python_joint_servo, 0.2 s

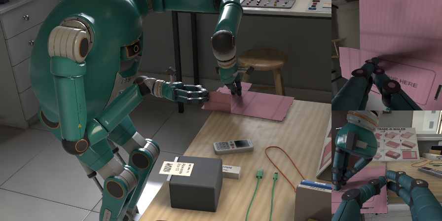R joints 25 14 -52 129 105 66 -32, 435 -48 56, 100 -3 0, -3 -100 4, 0, tips 0 -8 145, 12 6 146, -12 6 146. L joints 116 35 -84 90 -95 100 -9, 502 54 17, 4 35 -94, 0 -94 -35, 0, tips 0 -22 143, 12 -23 157, -12 -24 157. Torso joints 349. Base. Camera 915 -1310 725, -39 79 -47, 91 41 -8
right.servo_j([0.429, 0.236, -0.904, 2.251, 1.841, 1.149, -0.555])
right.gripper.move(0.000)
right.move_thumb(0.000, -0.008, 0.145)
right.move_index(0.012, 0.006, 0.146)
right.move_middle(-0.012, 0.006, 0.146)
left.servo_j([2.024, 0.606, -1.461, 1.577, -1.664, 1.751, -0.164])
left.gripper.move(0.000)
left.move_thumb(0.000, -0.022, 0.143)
left.move_index(0.012, -0.023, 0.157)
left.move_middle(-0.012, -0.024, 0.157)
torso.move(0.349)
base.move(0.000, 0.000, 0.000)

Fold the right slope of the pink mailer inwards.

right.servo_j([0.452, 0.241, -0.922, 2.240, 1.841, 1.175, -0.670])
right.move_thumb(0.000, 0.001, 0.140)
right.move_index(0.012, -0.002, 0.143)
right.move_middle(-0.012, -0.001, 0.143)
left.servo_j([2.016, 0.610, -1.463, 1.582, -1.668, 1.740, -0.163])
left.move_thumb(0.000, -0.037, 0.133)
left.move_index(0.012, -0.010, 0.155)
left.move_middle(-0.012, -0.015, 0.156)
